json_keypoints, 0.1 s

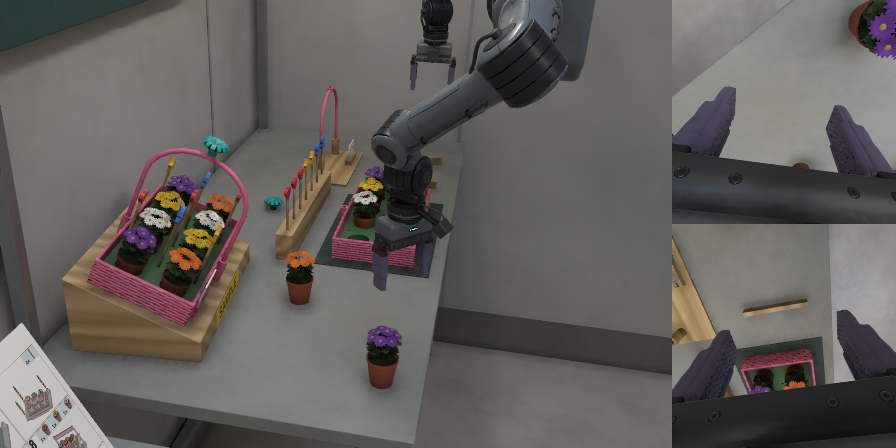R 240 -460 282, 0 0 -100, -100 -1 0, 93. L 205 409 151, 0 0 -100, 71 71 0, 86. Base. Camera 92 1612 834, 18 -88 -43, -98 -21 3
{"right": {"points": [239.9, -460.2, 401.6, 296.7, -459.9, 281.6, 183.3, -460.5, 281.5]}, "left": {"points": [204.9, 409.6, 270.9, 242.1, 446.4, 150.7, 167.3, 371.7, 151.2]}, "base": [0.0, 0.0, 0.000]}

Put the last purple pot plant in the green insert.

{"right": {"points": [240.1, -460.0, 401.6, 296.8, -459.9, 281.6, 183.4, -460.5, 281.6]}, "left": {"points": [197.9, 463.3, 269.9, 235.3, 500.4, 149.8, 160.5, 425.7, 150.0]}, "base": [-0.1, -0.1, 0.000]}
